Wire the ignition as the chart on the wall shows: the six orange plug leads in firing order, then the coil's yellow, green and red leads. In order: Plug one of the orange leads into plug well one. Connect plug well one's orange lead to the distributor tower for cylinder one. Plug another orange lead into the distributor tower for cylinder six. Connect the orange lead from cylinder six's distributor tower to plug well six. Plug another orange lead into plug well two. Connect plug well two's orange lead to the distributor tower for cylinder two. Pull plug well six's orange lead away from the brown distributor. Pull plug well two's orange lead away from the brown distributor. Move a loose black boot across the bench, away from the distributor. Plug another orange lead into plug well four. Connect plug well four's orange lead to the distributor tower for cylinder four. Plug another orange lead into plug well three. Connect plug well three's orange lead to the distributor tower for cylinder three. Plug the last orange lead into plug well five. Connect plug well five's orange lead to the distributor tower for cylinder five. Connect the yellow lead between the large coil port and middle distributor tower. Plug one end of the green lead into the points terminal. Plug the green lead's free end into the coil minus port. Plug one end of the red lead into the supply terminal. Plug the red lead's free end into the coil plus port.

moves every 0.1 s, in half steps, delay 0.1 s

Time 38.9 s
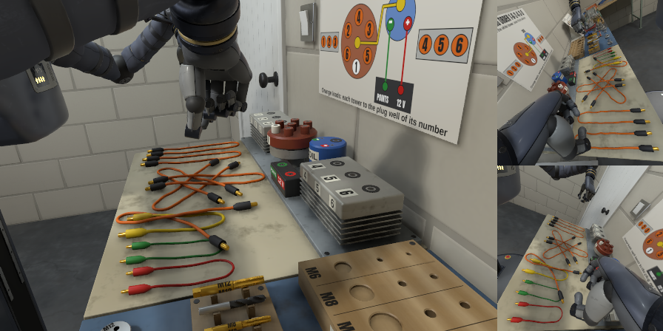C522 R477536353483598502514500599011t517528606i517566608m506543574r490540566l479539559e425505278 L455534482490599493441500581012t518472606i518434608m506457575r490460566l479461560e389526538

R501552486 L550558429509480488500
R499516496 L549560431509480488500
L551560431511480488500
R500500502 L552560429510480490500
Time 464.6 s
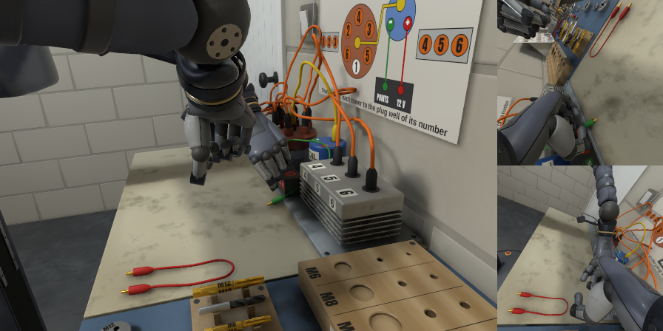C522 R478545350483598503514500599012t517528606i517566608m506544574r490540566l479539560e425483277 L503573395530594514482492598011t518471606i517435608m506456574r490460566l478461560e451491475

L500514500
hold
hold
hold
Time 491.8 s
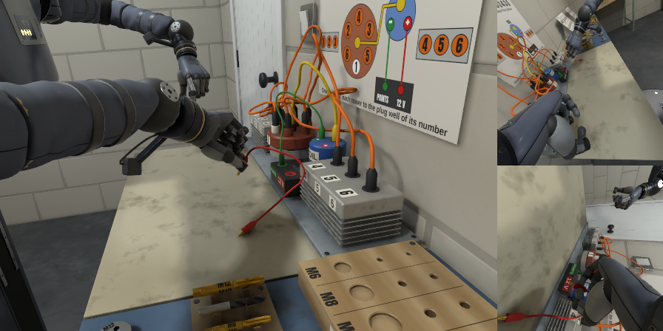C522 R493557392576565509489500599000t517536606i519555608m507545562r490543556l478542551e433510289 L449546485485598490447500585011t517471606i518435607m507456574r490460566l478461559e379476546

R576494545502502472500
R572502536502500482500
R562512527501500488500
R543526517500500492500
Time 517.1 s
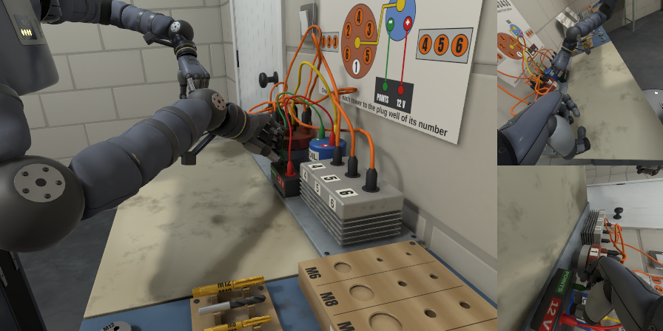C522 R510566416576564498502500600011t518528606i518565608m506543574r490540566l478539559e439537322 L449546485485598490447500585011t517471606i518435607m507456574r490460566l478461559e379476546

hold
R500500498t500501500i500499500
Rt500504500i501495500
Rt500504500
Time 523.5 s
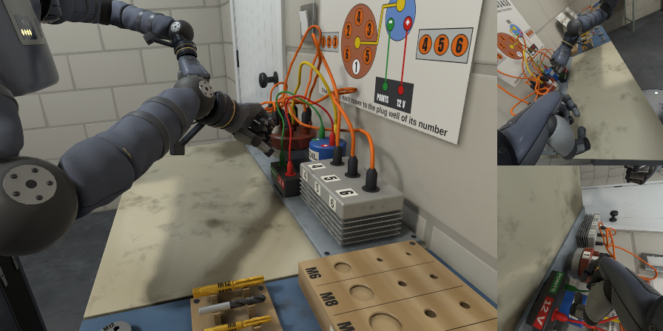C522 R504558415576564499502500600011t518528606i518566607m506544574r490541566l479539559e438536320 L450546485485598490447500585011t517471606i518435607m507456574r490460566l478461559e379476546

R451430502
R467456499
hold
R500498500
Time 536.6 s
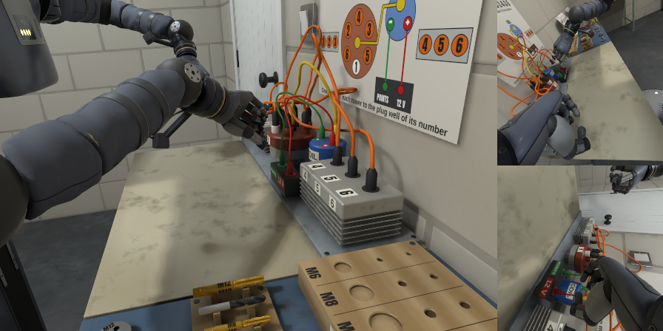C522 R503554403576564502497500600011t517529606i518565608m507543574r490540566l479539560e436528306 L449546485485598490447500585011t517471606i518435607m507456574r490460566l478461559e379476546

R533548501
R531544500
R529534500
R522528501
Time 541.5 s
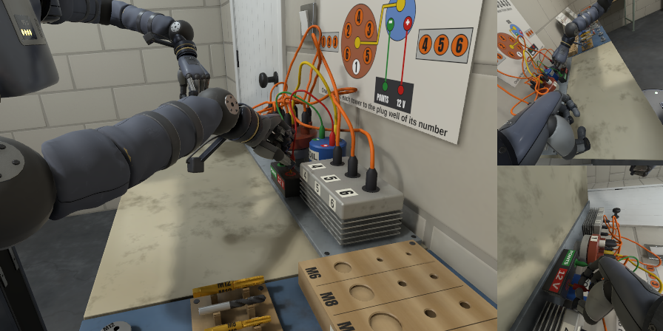C522 R514564403576565502497500600000t518536607i518556610m507545562r490543555l478542551e439528310 L449546485485598490447500585011t517471606i518435607m507456574r490460566l478461559e379476546

R496504499
R495506497
R495506497
R495506497
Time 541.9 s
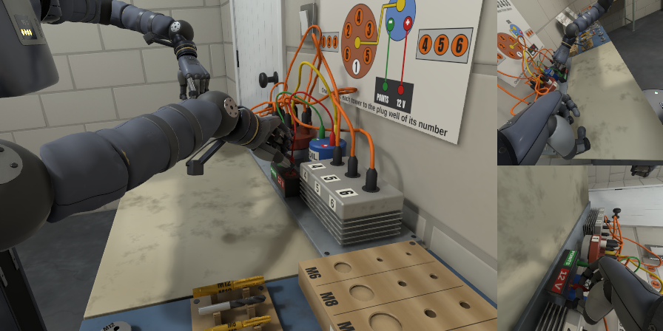C522 R514564403577564503496500600000t518536607i518556610m507545562r490543555l478542551e439529310 L450546485485598490447500585011t517471606i518435607m507456574r490460566l478461559e379476546

R497508497
hold
hold
hold
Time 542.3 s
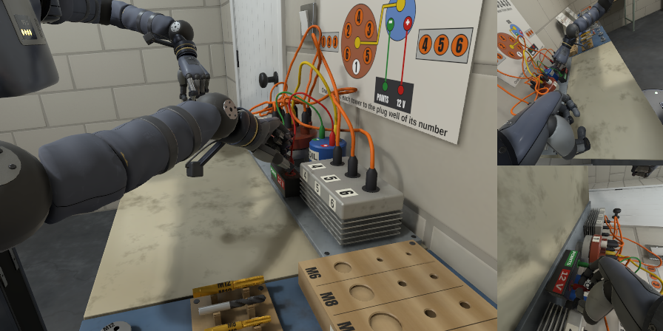C522 R514565403577564503496500600000t517536607i518557610m507545562r490543555l478542551e439529310 L449546485485598490447500585011t517471606i518435607m507456574r490460566l478461559e379476546

R495508497
R494510499
R493512496
R493512494
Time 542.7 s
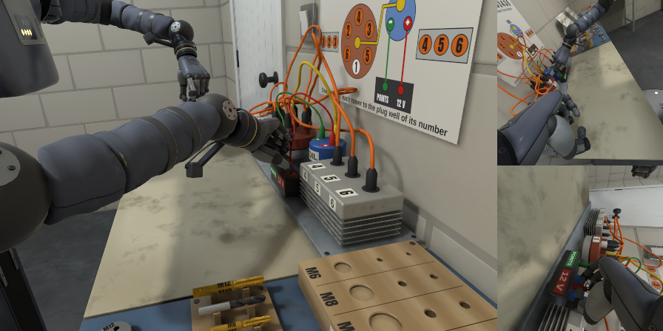C522 R513565403577564503497500600000t517536607i518557610m507545562r490543555l478542551e438529310 L449546485485598490447500585011t517471606i518435607m507456574r490460566l478461559e379476546

R497512493
R500512492
R502514492
R501514494
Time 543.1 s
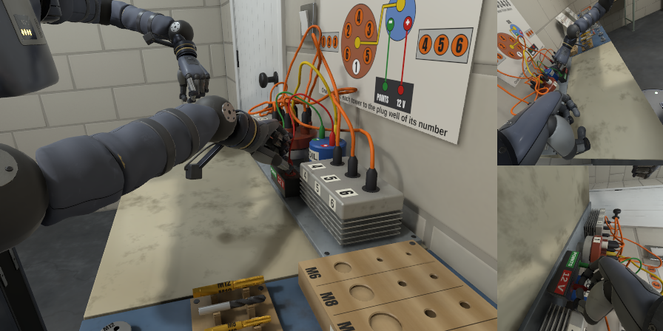C522 R513566403577564503496499600000t517537607i518557610m507545562r490543555l478542551e438529310 L449546485485598490447500585011t517471606i518435607m507456574r490460566l478461559e379476546

R501512496
R499512496
R497512495
R497512493
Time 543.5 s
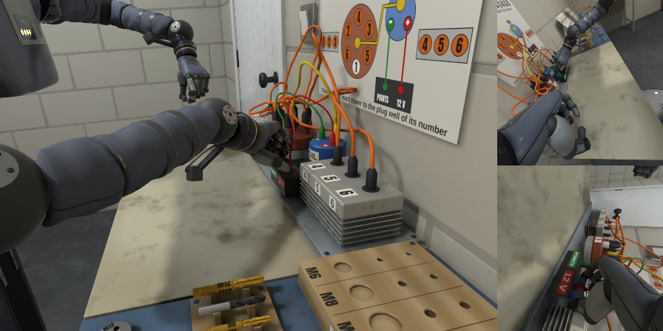C522 R513566403577564503496499600000t517537607i518557610m507545562r490543555l478542551e438530310 L449546485485598490447500585011t517471606i518435607m507456574r490460566l478461559e379476546

hold
hold
R499512494
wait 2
R499504496
R500496498
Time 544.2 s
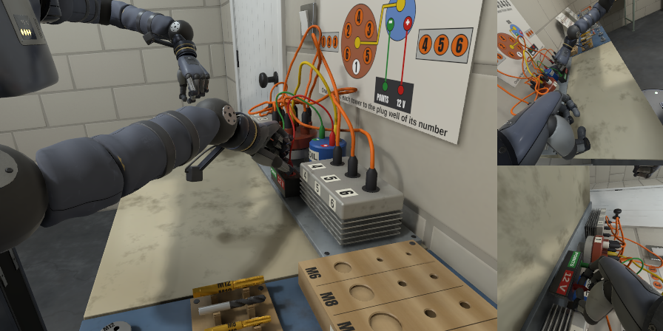C522 R513566403577564503496499600000t517537607i518557610m507545562r490543555l478542551e438529310 L449546485485598490447500585011t517471606i518435607m507456574r490460566l478461559e379476546

hold
R498496498
R498496498
hold
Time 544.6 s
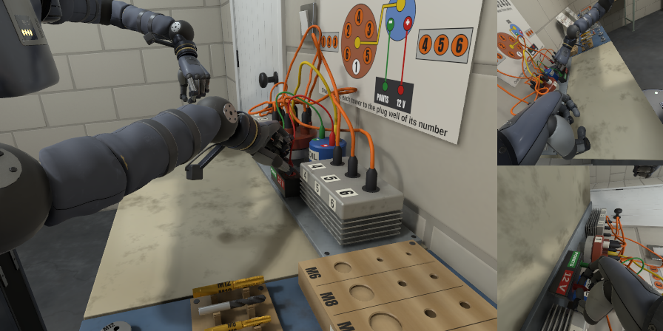C522 R513566403576565503497500600000t517537607i518557610m507545562r490543555l478542551e438529310 L450546485485598490447500585011t517471606i518435607m507456574r490460566l478461559e379476546

Rt504524482i506475480
R500498498t503518489i504481486m500500503r499499502l501499502
R500500498t501505496i501496493m500499506r500498506l501497504
R500502498t501494499i500507497m500497508r500499506l500499505
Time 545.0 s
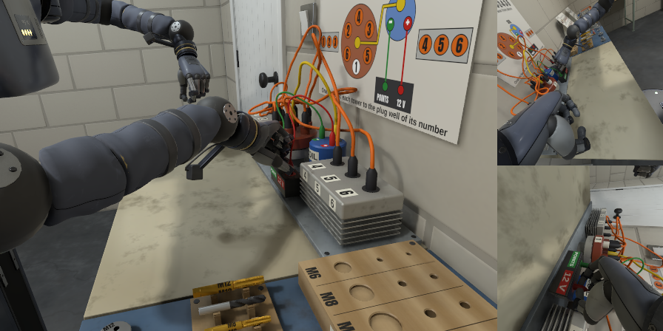C522 R513566403576565503497500600000t517536607i518557610m507544564r490543557l478541552e438529310 L450546485485598490447500585011t517471606i518435607m507456574r490460566l478461559e379476546

R498498498t500491501i499509498r500498507l500498506
R486486499t500490502i499509500m500499504
R476472499t500496500i499503500m499502504r500499503l501499503
R464460498t500500499r500500502
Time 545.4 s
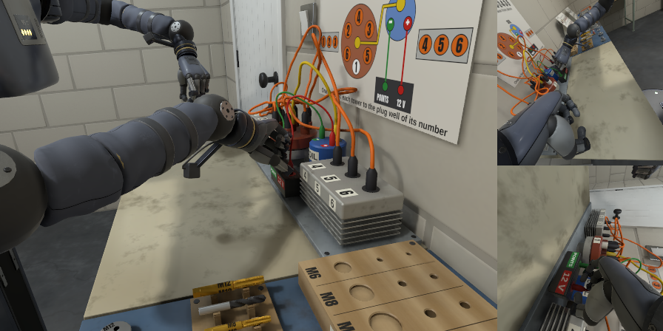C522 R511564403576565503496500600012t517527607i517566608m507542573r490540565l478539559e437529309 L450546485485598490447500585011t517471606i518435607m507456574r490460566l478461559e379476546

R454450496i500499500
R444444496
R440446495
R460466498
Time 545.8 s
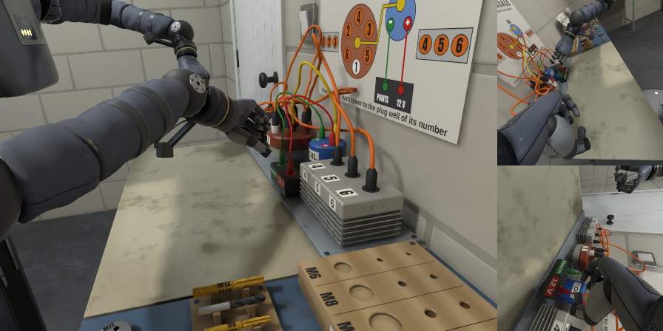C522 R499552402576565503496500600011t517528607i517566608m506544574r490540566l479539559e434527304 L449546485485598490447500585011t517471606i518435607m507456574r490460566l478461559e379476546

R486488499
hold
hold
hold
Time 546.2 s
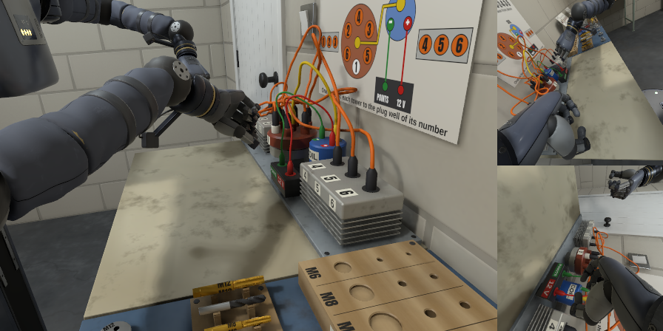C522 R498551402576565502497500600011t517528607i517566608m506544574r490540566l479539559e434527303 L450546485485598490447500585011t517471606i518435607m507456574r490460566l478461559e379476546

hold
R489492467500504518500
R477484434500506539500
R474478419500508547500
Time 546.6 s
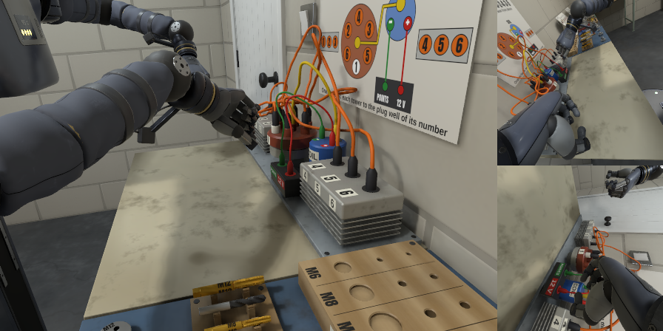C522 R496550397570571501498500600011t517529607i517566608m506544574r490540566l479539559e434525301 L449546485485598490447500585011t517471606i518435607m507456574r490460566l478461559e379476546

R474480419500508547500
R474482419500508547500
R474486421500508549500
R476488419502508549500
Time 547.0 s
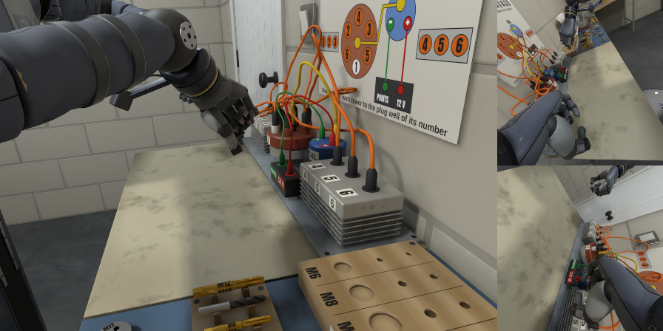C522 R489547380542591498504500600011t517529607i517566608m506544574r490540566l479539559e433508288 L449546485485598490447500585011t517471606i518435607m507456574r490460566l478461559e379476546

R476492419504508548500
R476494419504508548500
R474498419504508548500
R476498419504508548500
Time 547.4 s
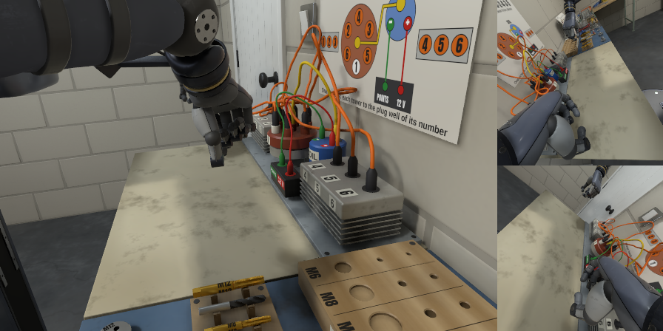C522 R481545361503600500511500599011t517529607i517566608m506544574r490540566l479539559e426493279 L449546485485598490447500585011t517471606i518435607m507456574r490460566l478461559e379476546

R479498426505508544500
R487498454502504527500
hold
R498500500500500502500
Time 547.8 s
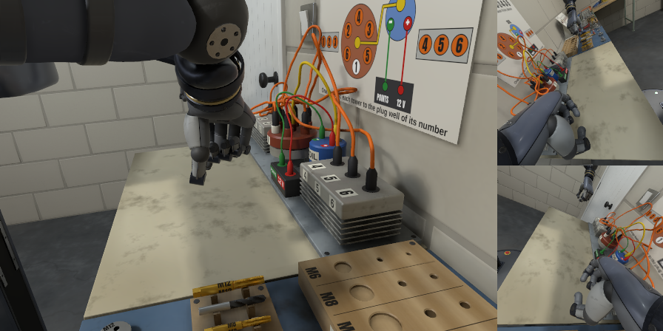C522 R477545350483598502514500599011t517529607i517566608m506544574r490540566l479539559e423489278 L449546485485598490447500585011t517471606i518435607m507456574r490460566l478461559e379476546

R500500500
hold
R503498507498500498500
R512488541497498483500
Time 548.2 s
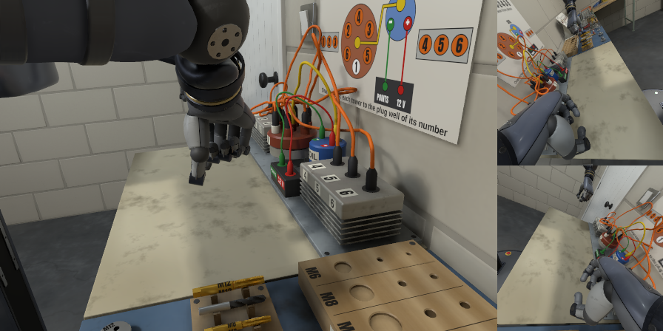C522 R478545351483599502514500599011t517529607i517566608m506544574r490540566l479539559e423489278 L449546485485598490447500585011t517471606i518435607m507456574r490460566l478461559e379476546

R520478578497496467500
R525474595494494460500
R526474598495494458500
R527474596497494458500
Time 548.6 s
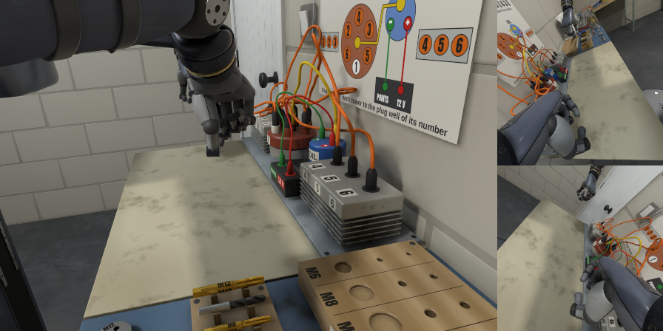C522 R484540370510599498510501599011t517529607i517566608m506544574r490540566l479539559e431498284 L449546485485598490447500585011t517471606i518435607m507456574r490460566l478461559e379476546

R525476593499494459500
R526476591499494457500
R526476591497494456500
R525476593497494458500
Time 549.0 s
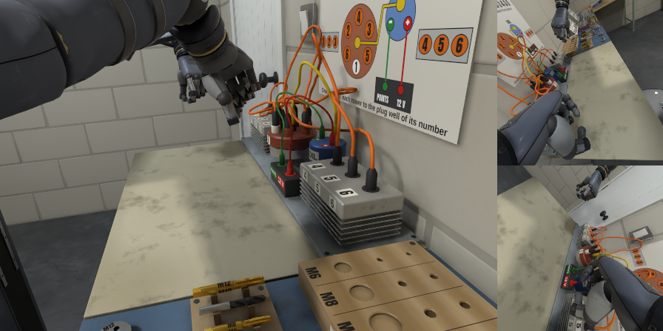C522 R491534390540591497506500600011t517529607i517566608m506544574r490540566l479539559e443508296 L449546485485598491447500585011t517471606i518435607m507456574r490460566l478461559e379476546

R527478596499496459500
R528480592499496459500
R527484583500494461500
R532492572499494465500
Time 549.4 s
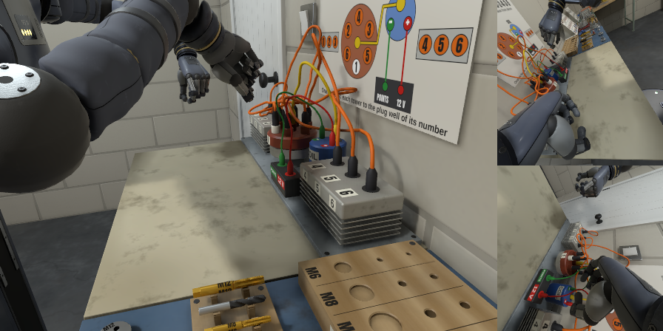C522 R498529410565576499502500600011t517529607i517566608m506544574r490540566l479539559e452517313 L450546485485598491447500585011t517471606i518435607m507456574r490460566l478461559e379476546

R537504557500496471500
R543518538500498482500
R548532523500498490500
R549538508
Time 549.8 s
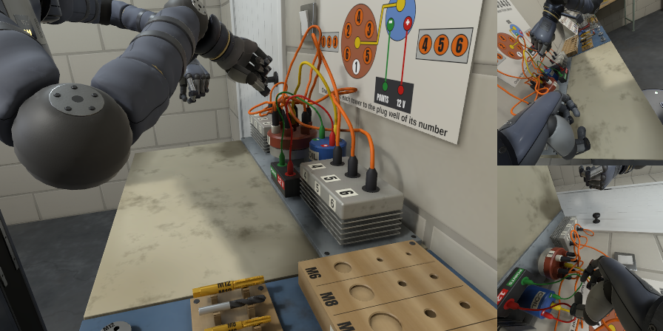C522 R507532419576565499500500600011t517529607i517566608m506544574r490540566l479539559e455521321 L449546485485598490447500585011t517471606i518435607m507456574r490460566l478461559e379476546

R547540500
R544538497
R541536499
R541534501
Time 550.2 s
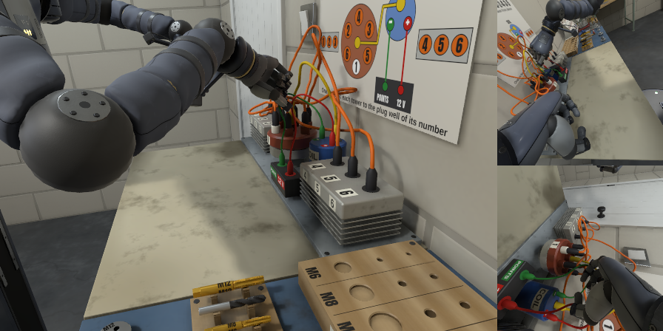C522 R516539419576565500500500600011t517529607i517566608m506544574r490540566l479539559e455522322 L449546485485598490447500585011t517471606i518435607m507456574r490460566l478461559e379476546

R541534501
R543534499i500499500
R539532498
R525518499
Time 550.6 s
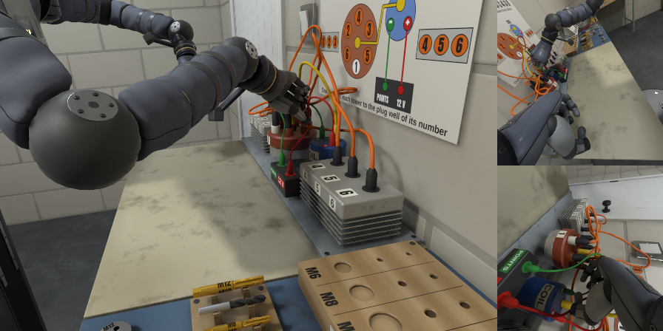C522 R526548419576565500500500600011t517529607i517566608m506544574r490540566l479539559e455522325 L449546485485598490447500585011t517471606i518435607m507456574r490460566l478461559e379476546

hold
hold
hold
R508508500
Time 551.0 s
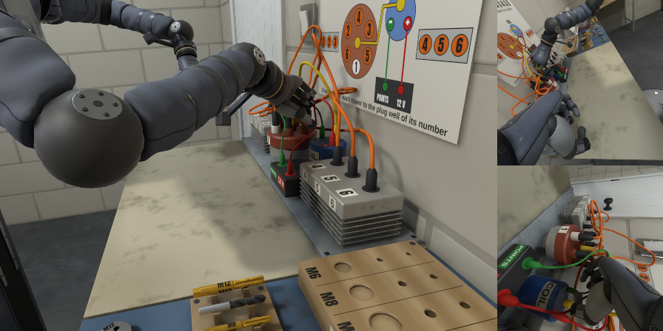C522 R527548419576565500500500600011t517529606i517565608m506544574r490540566l479539559e456522325 L449546485485598490447500585011t517471606i518435607m507456574r490460566l478461559e379476546

R516516499
R518518500
R519516498
R519516498
